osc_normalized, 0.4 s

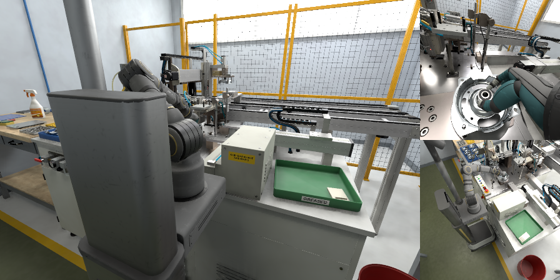R 554 257 169, 34 42 -84, 78 -63 0, 16, tips 12 19 105, 13 58 105, 5 37 56. Base. Camera -389 -298 470, 85 40 -34, 42 -91 0

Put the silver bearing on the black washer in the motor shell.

[0.005, -0.010, -0.037, 0.000, 0.000, 0.000, 0.96, 0.000, 0.000, 0.000, 0.000, 0.000, 0.000, 0.000, 0.000, 0.000, 0.000, 0.000, 0.000]
